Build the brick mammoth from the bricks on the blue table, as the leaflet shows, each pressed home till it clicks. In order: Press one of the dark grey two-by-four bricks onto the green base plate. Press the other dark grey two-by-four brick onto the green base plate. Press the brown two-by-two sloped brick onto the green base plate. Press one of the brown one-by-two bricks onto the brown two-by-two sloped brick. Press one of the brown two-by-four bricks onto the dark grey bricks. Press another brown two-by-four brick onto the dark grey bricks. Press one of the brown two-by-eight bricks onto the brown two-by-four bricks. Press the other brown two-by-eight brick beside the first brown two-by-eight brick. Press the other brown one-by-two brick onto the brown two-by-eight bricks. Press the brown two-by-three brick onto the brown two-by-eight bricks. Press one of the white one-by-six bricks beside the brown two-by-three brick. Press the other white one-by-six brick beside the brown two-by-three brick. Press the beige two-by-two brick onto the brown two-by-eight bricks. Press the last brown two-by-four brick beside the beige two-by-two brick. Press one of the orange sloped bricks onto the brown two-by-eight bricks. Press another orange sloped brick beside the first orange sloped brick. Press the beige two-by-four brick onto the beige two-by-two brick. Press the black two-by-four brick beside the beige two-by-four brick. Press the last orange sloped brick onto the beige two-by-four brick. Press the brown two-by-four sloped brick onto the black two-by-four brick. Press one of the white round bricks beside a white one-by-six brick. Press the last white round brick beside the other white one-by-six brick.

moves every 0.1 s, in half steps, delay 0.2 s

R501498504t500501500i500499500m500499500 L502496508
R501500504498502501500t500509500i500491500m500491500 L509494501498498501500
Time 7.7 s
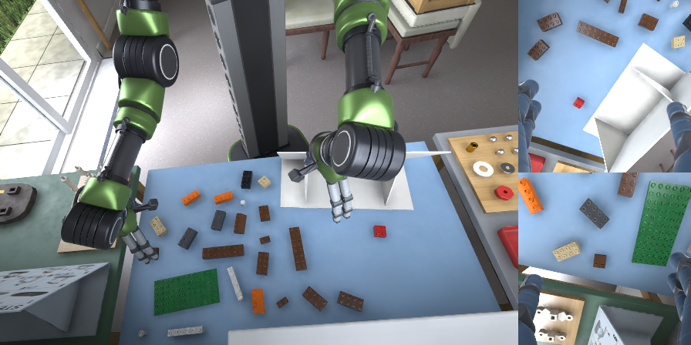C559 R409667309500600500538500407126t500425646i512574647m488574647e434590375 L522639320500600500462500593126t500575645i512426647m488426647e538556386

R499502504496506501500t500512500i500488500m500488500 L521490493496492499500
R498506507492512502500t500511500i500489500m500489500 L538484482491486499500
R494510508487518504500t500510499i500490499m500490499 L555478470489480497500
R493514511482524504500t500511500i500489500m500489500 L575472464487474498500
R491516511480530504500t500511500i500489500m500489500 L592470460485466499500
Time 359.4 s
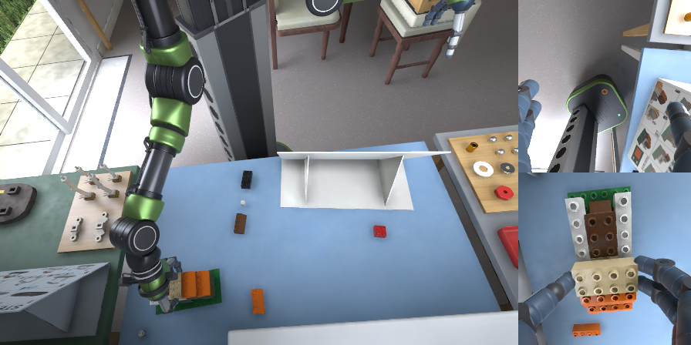C559 R425690279500600501486499599057t500464645i512538646m488538647e445603373 L617635433500600500503500400126t500575645i512426647m488426647e534603450

R500506502
hold
Rm500474493
hold
hold
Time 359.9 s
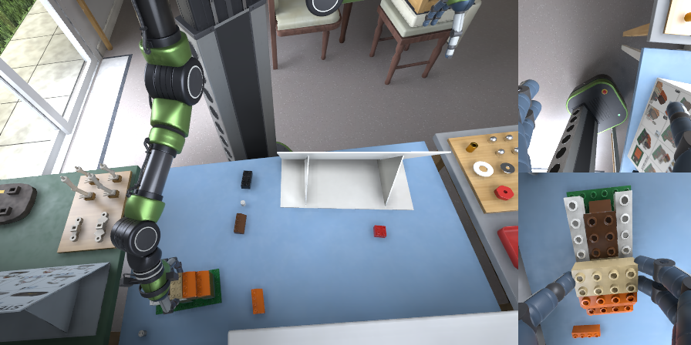C559 R425691279500600501486499599057t500464645i512538646m488538647e444602372 L617635433500600500503500400126t500575645i512426647m488426647e534603450

R498504502
R498510500
R498514502
R500518502
R500522502
R500526504
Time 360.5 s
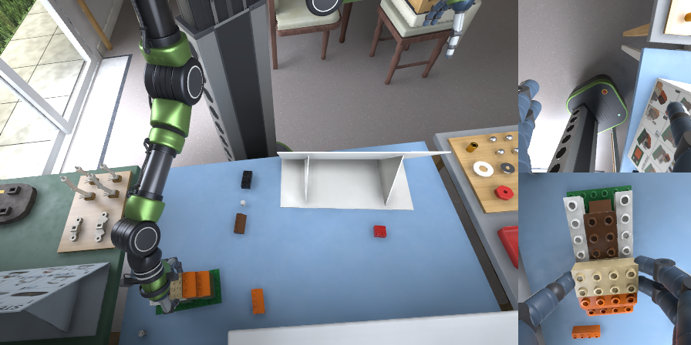C559 R425691279500600501486499599057t500464645i512538646m488538646e444602372 L617635433500600500503500400126t500575645i512426647m488426647e534603450

R500530504
R500528504
R500528506t500529492m500475496
hold
hold
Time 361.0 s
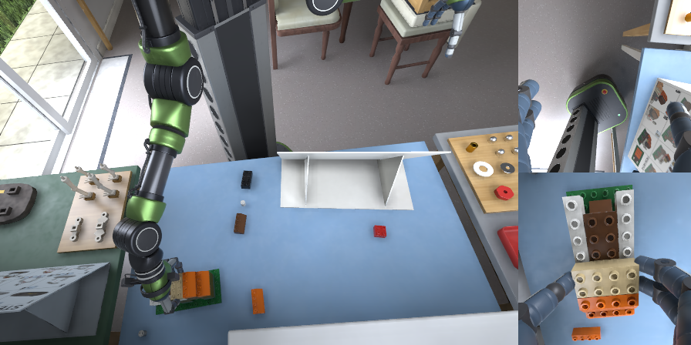C559 R425692278500600501486499599057t500464644i512538646m488538646e444602371 L618635434500600500503500400126t500575645i512426647m488426647e534603450

R500526506
R500518504
R498510504
R498504504
R498498504
hold
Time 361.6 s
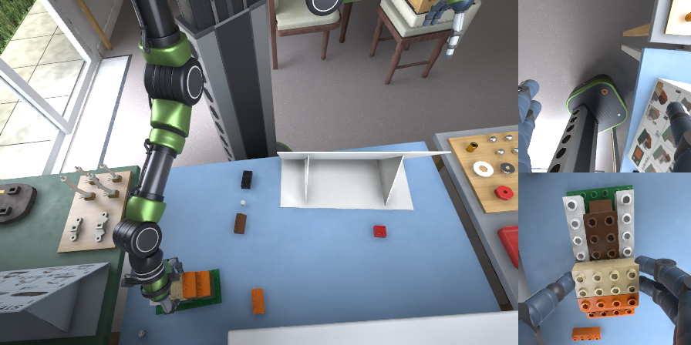C559 R425692278500600501486499599057t500464644i512538646m488538646e444602371 L618635434500600500503500400126t500575645i512426647m488426647e534603450

hold
hold
hold
Rt500522495i500481497m500481497
Rt500508499i500493500m500493500
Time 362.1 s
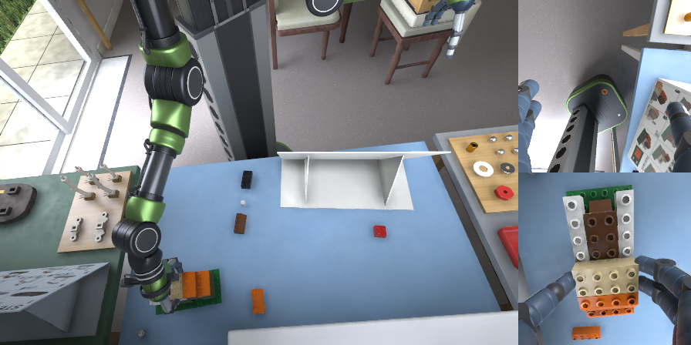C559 R425692279500600502486498599057t500464644i512538646m488538646e444602372 L617635433500600500503500400126t500575645i512426647m488426647e534603450

Rt500499500i500501500m500501500
Rt500498500i500502500m500502500
Rt500497500i500503500m500503500
Rt500497500i500504500m500504500
Rt500487500i500511500m500511500
Rt500488501i500508500m500508500
Rt500491501i500506500m500506500
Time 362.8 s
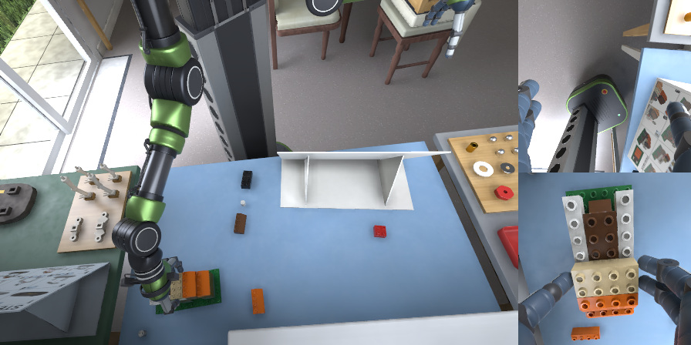C559 R425692279500600502486498599065t500460644i512542646m488542647e444602372 L617635433500600500503500400126t500575645i512426647m488426647e534603450

hold
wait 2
R498488500
R498478500
R500468502
R500460506500498500500
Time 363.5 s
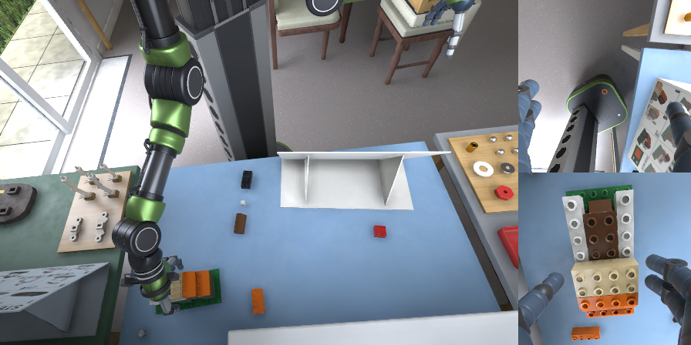C559 R425692279500600501486499599085t500448646i512550647m488550647e444602372 L617635433500600500503500400126t500575645i512426647m488426647e534603450

R507450512500492500500
R511444519500486500500
R522448535500474500500
R530456546500462500500
R537470556500454500500
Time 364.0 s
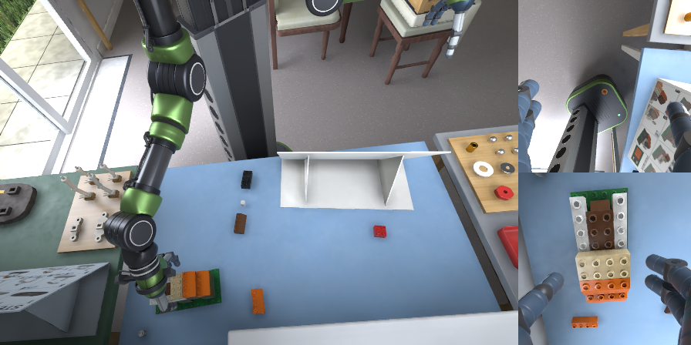C559 R426684280500600501482499598085t500448646i512550647m488550647e445603376 L617635433500600500503500400126t500575645i512426647m488426647e534603450

R537482560500450498500
R537494560500450498500
R535500558500450498500
R535504556500450498500
R533506556500448498500
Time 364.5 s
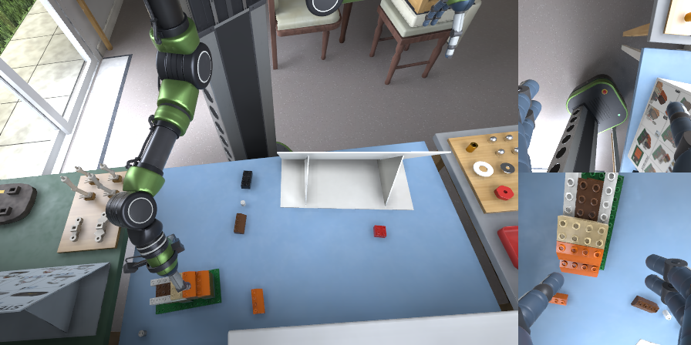C559 R432678289499600501458499591085t500448646i512550647m488550647e448603386 L617635433500600500503500400126t500575645i512426647m488426647e534603450

R531510554500448500500
R529512551500450500500
R528514547500450500500
R528516545500450498500
R526516543500448498500
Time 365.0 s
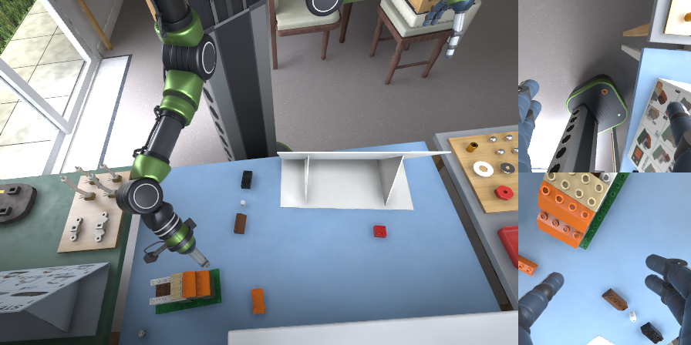C559 R439679300499600501430499571085t500448646i512550647m488550647e450603393 L617635433500600500503500400126t500575645i512426647m488426647e534603450

R526516543502448498500
R526518545502450498500
R524520545502450498500
R524520545500450500500
R526518543500450500500
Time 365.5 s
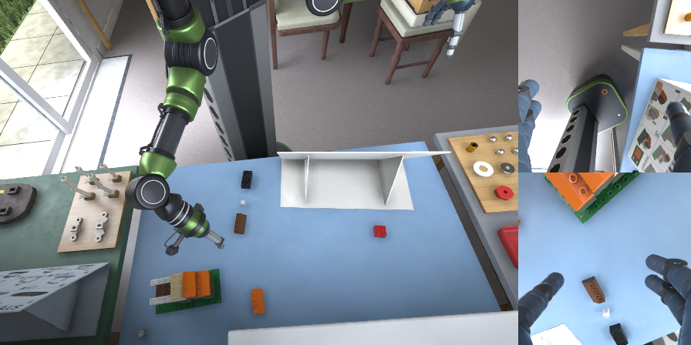C559 R444682308499600500410499543085t500448646i512550647m488550647e451602395 L617635433500600500503500400126t500575645i512426647m488426647e534603450

R526518543500450500500
R526518543500448498500
R524518541500448498500
R524518541500448498500
R524516543502450500500
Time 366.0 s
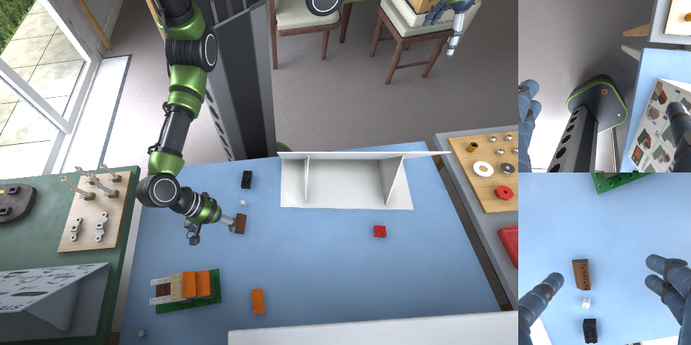C559 R450686316499600500400499510085t500448646i512550647m488550647e451602398 L617635433500600500503500400126t500575645i512426647m488426647e534603450

R524516545502450500500
R524516543500450500500
R522518543500450498500
R522518541500448498500
R522520543502450498500
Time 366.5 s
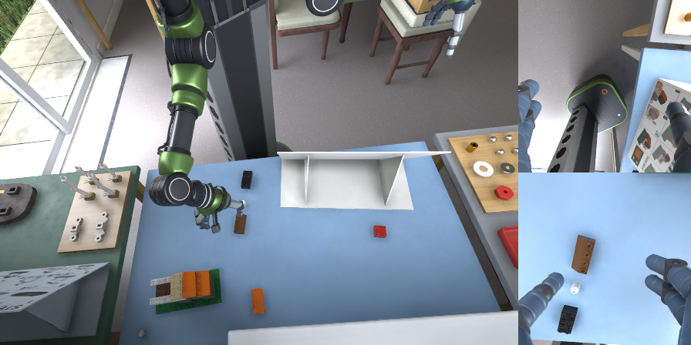C559 R455690326499600500404499472085t500448646i512550647m488550647e450602400 L617635433500600500503500400126t500575645i512426647m488426647e534603450

R524518543502448500500
R526518545502450500500
R526518547500450500500
R525518549500450498500
R523518553500448498500
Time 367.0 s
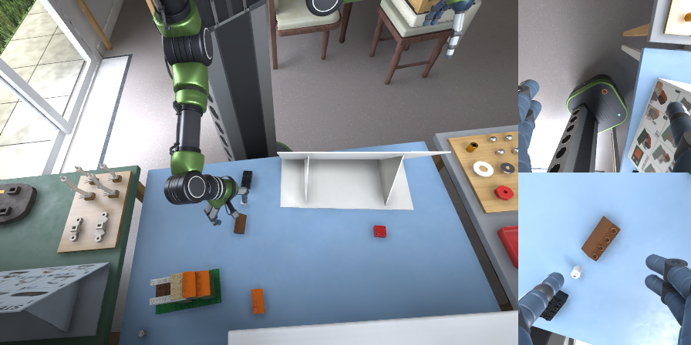C559 R459693333500600500418500443085t500448646i512550647m488550647e448602401 L617635433500600500503500400126t500575645i512426647m488426647e534603450

R521518557500448498500
R521518563500450500500
R520518571500450500500
R518518585500450500500
R515516595502452500500
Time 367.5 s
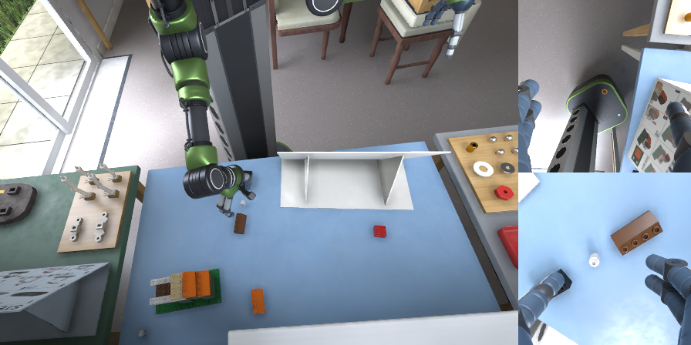C559 R465697344500600500445500417085t500448646i512550647m488550647e445601405 L617635433500600500503500400126t500575645i512426647m488426647e534603450

R511518596502458500500
R507518586502464498500
R504520570500470498500
R503520556500476498500
R504522542500482500500
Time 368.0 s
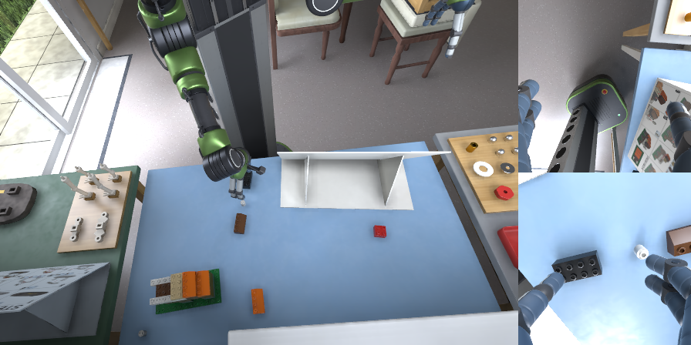C559 R468701361500600500473500404085t500448646i512550647m488550647e437599411 L617635434500600500503500400126t500575645i512426647m488426647e534603450

R502522530500488500500
R501516518
hold
hold
hold
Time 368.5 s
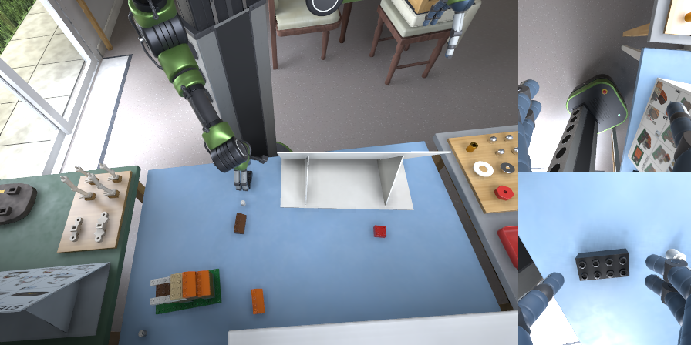C559 R469705369500600500485500401085t500448646i512550647m488550647e432598412 L617635433500600500503500400126t500575645i512426647m488426647e534603450

hold
R500502500
R500506500
R500510498
R500512500502498500500
R498514500
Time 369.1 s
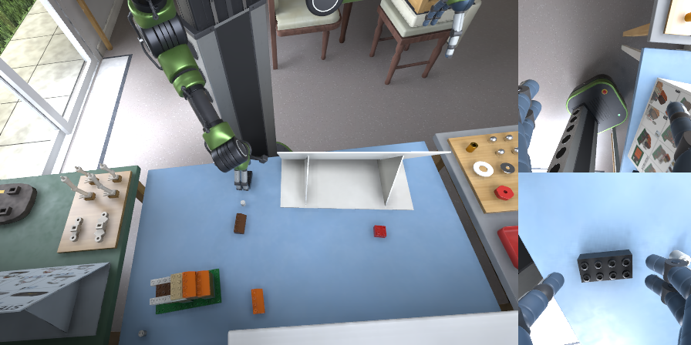C559 R469706370500600500485500401085t500448646i512550647m488550647e431598411 L617635433500600500503500400126t500575645i512426647m488426647e534603450

R498514500
R498514498
R500512498
R500512500
R500512500
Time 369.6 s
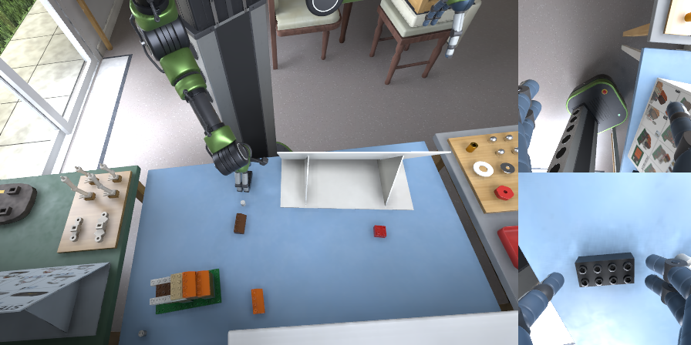C559 R469709370500600501486501401085t500448646i512550647m488550647e433598409 L617635433500600500503500400126t500575645i512426647m488426647e534603450

R498514502
R498514500
R498512500
hold
hold
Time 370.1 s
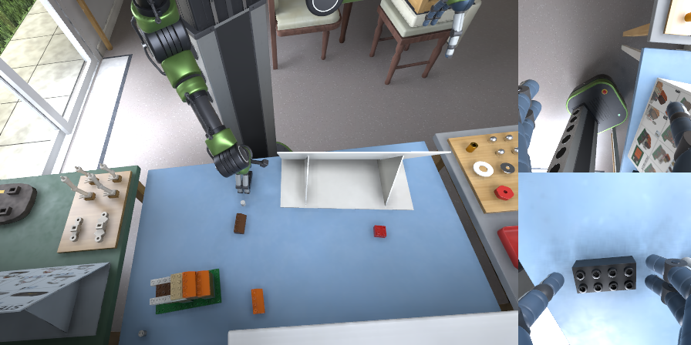C559 R469711370500600501486501401085t500448646i512550647m488550647e434599408 L617635433500600500503500400126t500575645i512426647m488426647e534603450

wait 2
Rt500505500i500495500m500495500
hold
Rt500505500i500495500
Rt500505500i500495500m500495500
Rt500505500i500495500m500495500
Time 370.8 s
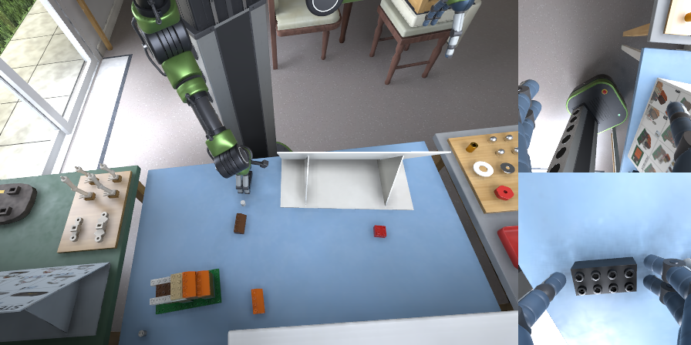C559 R469712369500600501486501401078t500452646i512547647m488547647e434599407 L617635433500600500503500400126t500575645i512426647m488426647e534603450

Rt500505500i500495500m500495500
Rt500505500i500495500m500495500
Rt500505500i500495500m500495500
Rt500505500i500495500m500495500
Rt500501500i500495500m500495500
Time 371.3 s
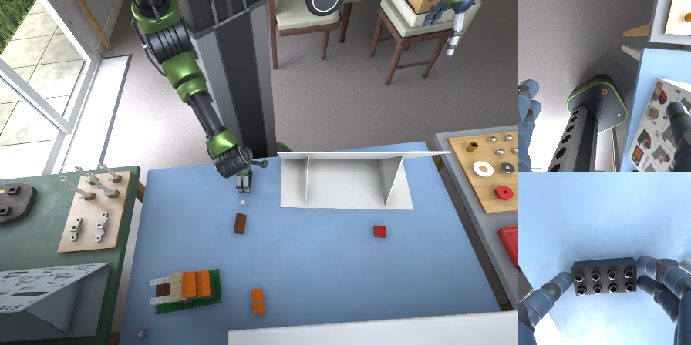C559 R469712369500600501486501401065t500458646i512540647m488540647e434599407 L617635433500600500503500400126t500575645i512426647m488426647e534603450

Rt500506499
Rt500518496i500488498m500488498
Rt500529492i500480496m500480496
Rt500530492i500477495m500477495
Rt500530491i500475494m500475494
hold
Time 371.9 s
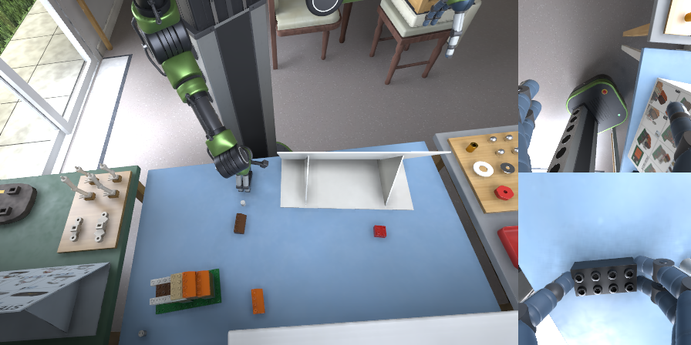C559 R469712369500600501486501401059t500462645i512537647m488537647e434599407 L617635433500600500503500400126t500575645i512426647m488426647e534603450

hold
R498490500t500529492
R498478500
R496466498500502500500
R496458492500504500500
R495454478500510500500
R494450462500516500500
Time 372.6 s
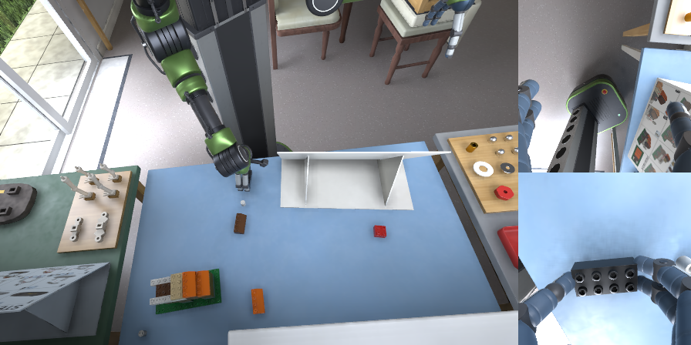C559 R469710369500600501486501401057t500463644i512537647m488537647e433599409 L617635433500600500503500400126t500575645i512426647m488426647e534603450

R491454436500526500500
R488458415500534500500
R485464401500542500500
R483466397500546500500
R481470407498550500500
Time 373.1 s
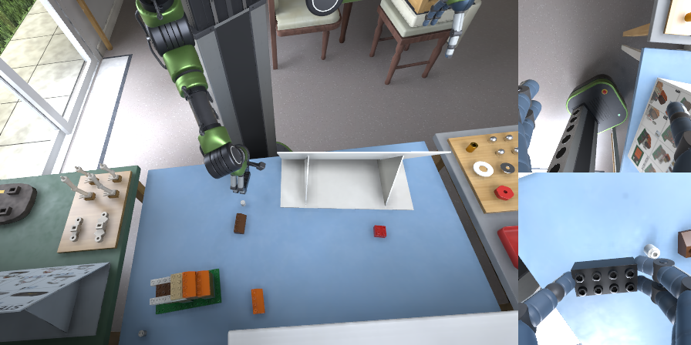C559 R468701361500600501474501403057t500463644i512537647m488537647e437599411 L617635434500600500503500400126t500575645i512426647m488426647e534603450

R478474419498550500500
R474476431498550500500
R471478441500550502500
R471480447500550502500
R472482453500550502500
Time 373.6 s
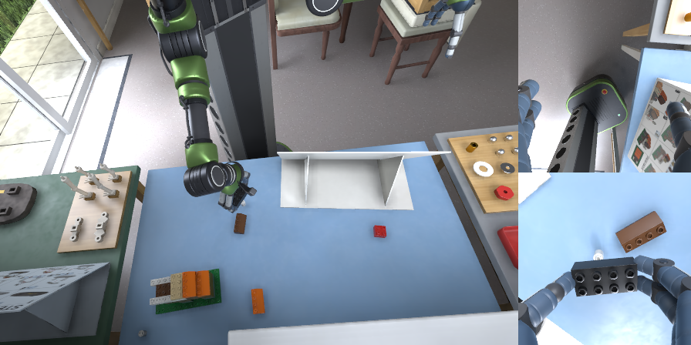C559 R464695343501600500444501417057t500463644i512537647m488537647e445601405 L617635433500600500503500400126t500575645i512426647m488426647e534603450

R472482457498550500500
R470482458498550500500
R470482460498550500500
R470484460500550500500
R470484460500550500500
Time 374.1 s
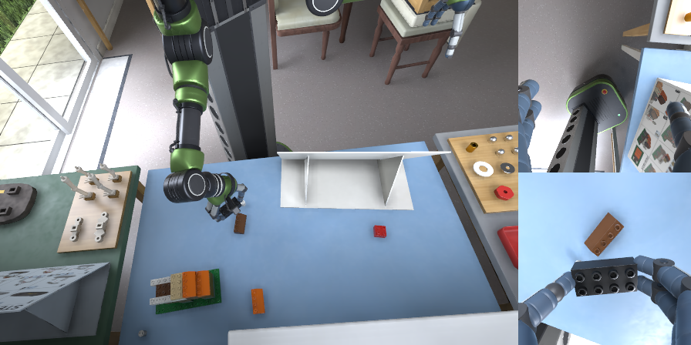C559 R459692334500600500421500438057t500463644i512537647m488537647e449601402 L617635433500600500503500400126t500575645i512426647m488426647e534603450

R470484462500550500500
R468482462498550502500
R468482464498550502500
R466482466498550502500
R466484466500550500500
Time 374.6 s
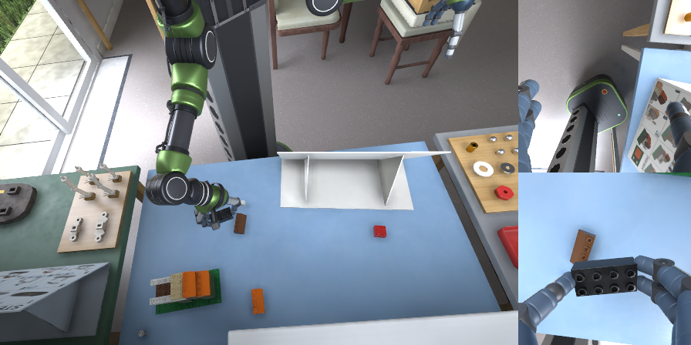C559 R453688325500600500404500471057t500463644i512537647m488537647e451602400 L617635433500600500503500400126t500575645i512426647m488426647e534603450

R466482464500550500500
R466482462500550500500
R468482462500550500500
R470482462500550500500
R472484461500550500500
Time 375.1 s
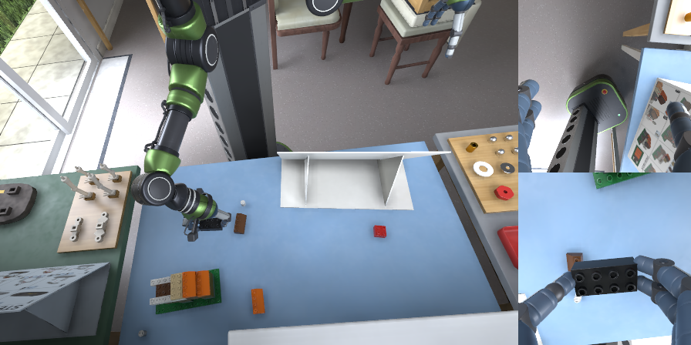C559 R447685318500600500400500505057t500463644i512537647m488537647e452602398 L617635433500600500503500400126t500575645i512426647m488426647e534603450

R472482461498550500500
R470480462498550502500
R468480462498550502500
R466480460500550500500
R466480460500550500500
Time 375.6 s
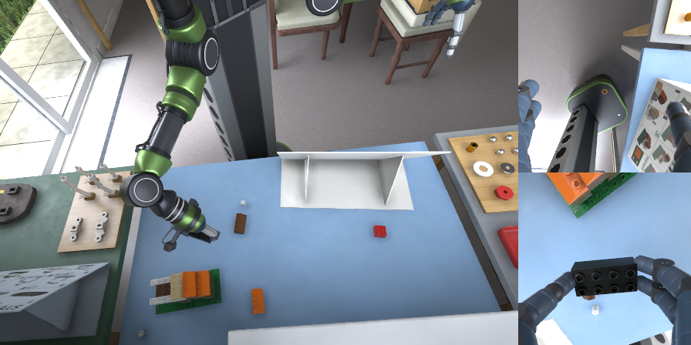C559 R442682311500600501406500535057t500463644i512537647m488537647e452602395 L617635433500600500503500400126t500575645i512426647m488426647e534603450

R464482456500550500500
R461486452500550500500
R459490448500550500500
R457494446500550500500
R455498442500550502500
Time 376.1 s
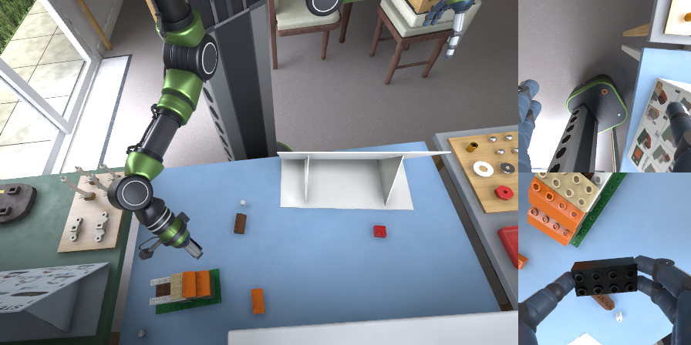C559 R434678302500600501426499567057t500463644i512537647m488537647e451603392 L617635433500600500503500400126t500575645i512426647m488426647e534603450

R455500440500550502500
R453500438498550502500
R451500438498550500500
R449506439498550500500
R451514442500546500500
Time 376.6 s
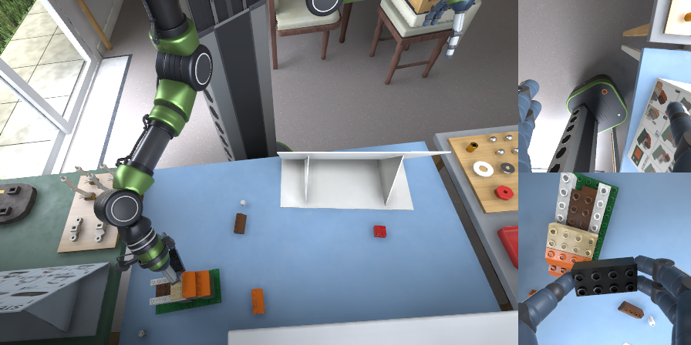C559 R426678290500600502453498588057t500463644i512537647m488537647e448603383 L617635433500600500503500400126t500575645i512426647m488426647e534603450

R458526454500538500500
R468534468500528502500
R479536479498518502500
R489534489498512502500
R496530496
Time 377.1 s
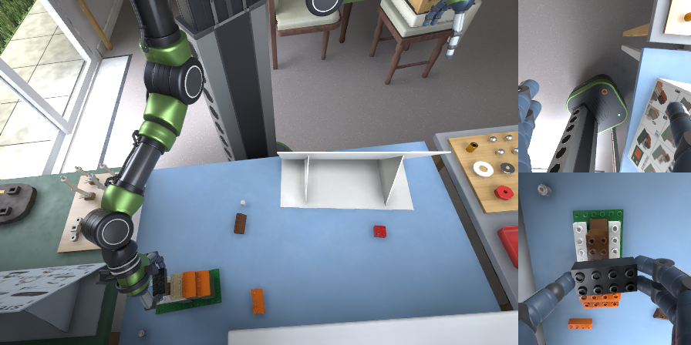C559 R417681279500600502481498598057t500463644i512537647m488537647e444603373 L617635433500600500503500400126t500575645i512426647m488426647e534603450

R498526500
hold
hold
hold
hold
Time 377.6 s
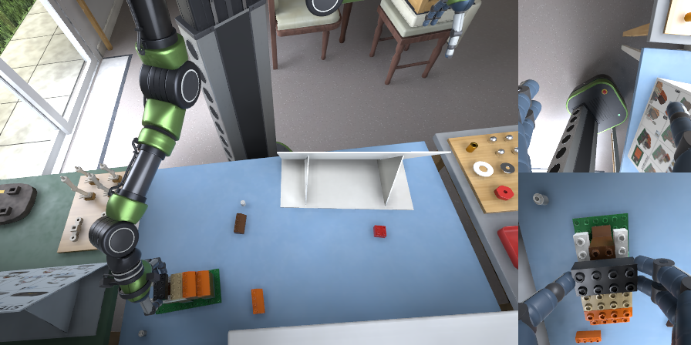C559 R416687278500600502486498599057t500463644i512537647m488537647e442602370 L617635433500600500503500400126t500575645i512426647m488426647e534603450

R500500502
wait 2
R500500502502500498500
R502502502
R504504502
R506506504
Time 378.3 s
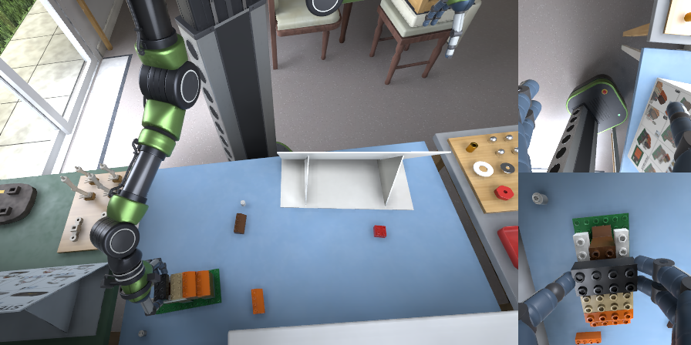C559 R416688278500600502486498599057t500463644i512537647m488537647e442602370 L617635433500600500503500400126t500575645i512426647m488426647e534603450

R506506502t500528493i500474493m500474493
R504506502
R504504502
R502504502
R502504502
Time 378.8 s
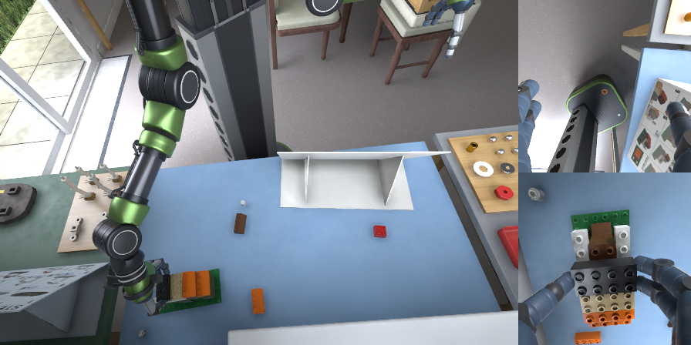C559 R417689278500600502486498599057t500463645i512537646m488537646e442602369 L617635433500600500503500400126t500575645i512426647m488426647e534603450

R500506502
R500506502
hold
R500504502
R500504502
